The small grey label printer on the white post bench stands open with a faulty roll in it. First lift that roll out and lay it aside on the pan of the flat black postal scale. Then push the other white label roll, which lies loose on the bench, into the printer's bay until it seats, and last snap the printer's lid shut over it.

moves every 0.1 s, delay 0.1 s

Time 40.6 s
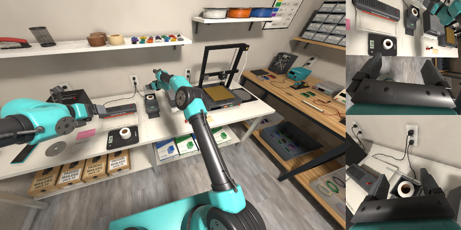C545 R455628470427541555560500580074 L418588342517566573593465510094

R503512481490490485500
R504513483491490485500
R503514484492491485500
R503515485492491485500
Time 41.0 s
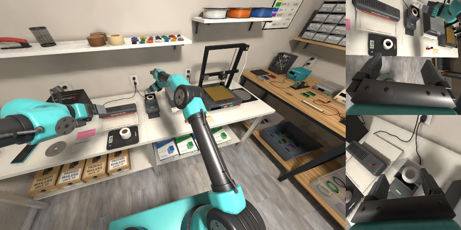C545 R457633463431562537548500588074 L418588342517566573593465510094

R502516486493490485500
R502517487493491485500
R501519488494491484500
R501521489495490484500
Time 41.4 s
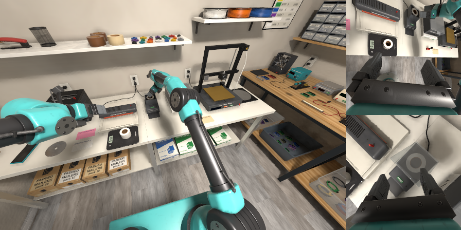C545 R458640456444580521535500594074 L418588342517566573593465510094

R502523490495491484500
R502525491496492485500
R500524493498494490500
R500519496499497495500
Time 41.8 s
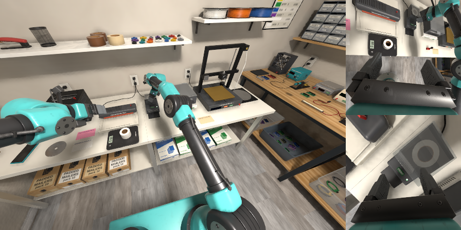C545 R458650452461592509522500597074 L418588342517566573593465510094

R500511498
hold
hold
R500495500499500500520
